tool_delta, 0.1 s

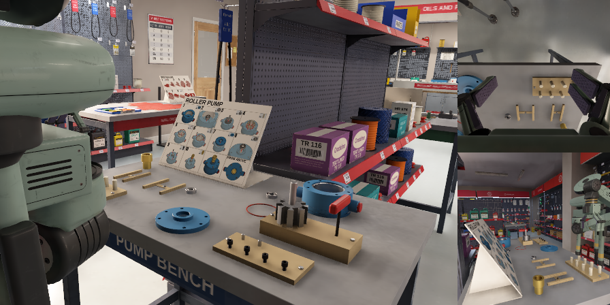R -407 219 911, 0 100 0, -79 0 61, 120. Base. Camera 399, 1 24 97, 100 -3 0

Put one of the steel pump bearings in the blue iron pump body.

R500500500500500500501 B507502500
